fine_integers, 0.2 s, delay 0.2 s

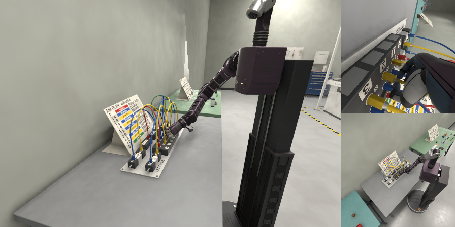R 494 -106 71, 78 -27 -56, 32 95 0, 1, tips 14 29 89, 15 50 91, 5 37 58, -9 35 51, -18 33 47. Base. Camera 534 862 541, -7 -95 -31, -100 6 2
49443,-10634,7113,3538,21433,-1862,135,1447,2933,8926,1520,5004,9078,543,3652,5841,-858,3460,5138,-1791,3341,4671,0,0,0

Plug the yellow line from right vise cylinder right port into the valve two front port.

47672,-10061,8510,3529,21427,-1875,1028,1436,2272,9048,1447,5545,9136,542,3636,6171,-857,3446,5613,-1787,3326,4825,-8,-7,-1
